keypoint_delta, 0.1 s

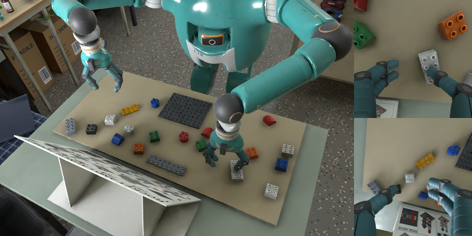R -286 626 714, 0 100 0, 99 0 -12, 54, tips 0 -36 146, 12 35 146, -12 35 146. L 82 742 470, 1 100 -1, 92 -1 -38, 51, tips 0 35 145, 12 -33 147, -12 -34 147. Base. Camera 784, -6 75 66, 100 8 0

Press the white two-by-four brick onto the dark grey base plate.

R500500499496501500505501499t500500500i500500500m500500500 L502506499503501500494499504t500500501i500500500m500500500 B500500500
